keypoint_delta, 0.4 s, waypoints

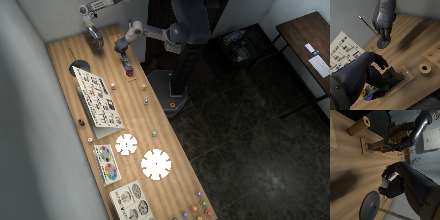R -337 1259 937, -23 86 -45, 89 0 -45, 32, tips 15 23 124, 24 70 125, 6 71 126, -10 40 66, -22 39 60. L -151 1247 916, 1 100 1, 95 -2 31, 30, tips 15 -24 124, 24 -69 125, 6 -70 125, -10 -41 61, -22 -40 56. Base. Camera 1393, 12 93 35, 99 -13 0

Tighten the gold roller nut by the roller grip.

R500500500496501502504501498t500500500m500500500l500500500 L499499503470501533526501462t500500500i500499500m500500500r500500503l501501503 B500500500
